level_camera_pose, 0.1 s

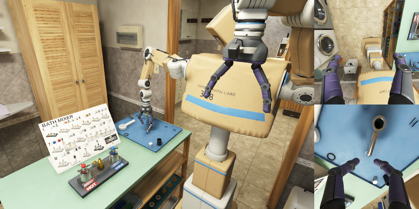R -75 656 1145, 0 100 0, 100 0 -6, 35, tips 0 -26 146, 0 25 147. L 200 164 410, -1 100 -1, -78 0 63, 126, tips 0 75 146, 0 -74 147. Base. Camera 759, 0 40 91, 100 -1 0
R481664536500600500600500494035t500500500i500500500 L550541353499600499422500563126t500500500i500500500 B500500500

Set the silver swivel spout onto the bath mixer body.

R486667545500600501597500476035i500499500
